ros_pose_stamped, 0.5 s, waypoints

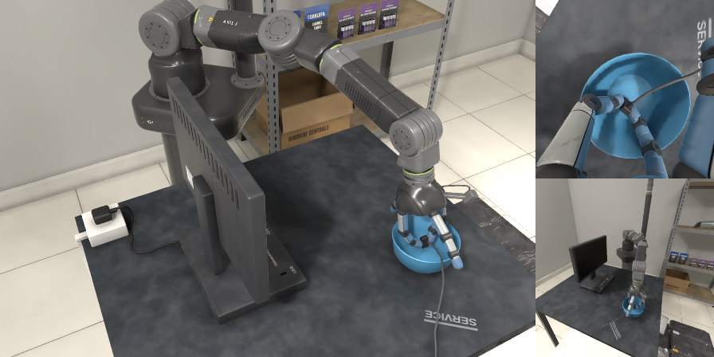R 293 689 38, 12 23 -97, 64 -77 -10, 9, tips 0 -13 146, 114 0 129, 0 12 146, -114 0 129. Camera 1084 642 836, -72 -27 -65, -33 95 -3
pose: {position: {x: 0.2926, y: 0.6887, z: 0.0380}, orientation: {x: -0.935, y: -0.331, z: -0.095, w: 0.087}}
gripper: {position: 0.0088}
thumb: {thumb_x: 0.0000, thumb_y: -0.0128, thumb_z: 0.1463}
index: {index_x: 0.1139, index_y: 0.0000, index_z: 0.1288}
middle: {middle_x: 0.0004, middle_y: 0.0120, middle_z: 0.1461}
ring: {ring_x: -0.1139, ring_y: 0.0000, ring_z: 0.1288}

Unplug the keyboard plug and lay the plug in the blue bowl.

pose: {position: {x: 0.2926, y: 0.6888, z: 0.0361}, orientation: {x: -0.935, y: -0.331, z: -0.095, w: 0.087}}
gripper: {position: 0.0000}
thumb: {thumb_x: 0.0000, thumb_y: -0.0118, thumb_z: 0.1463}
index: {index_x: 0.1139, index_y: -0.0010, index_z: 0.1288}
middle: {middle_x: 0.0004, middle_y: 0.0110, middle_z: 0.1461}
ring: {ring_x: -0.1139, ring_y: -0.0010, ring_z: 0.1288}
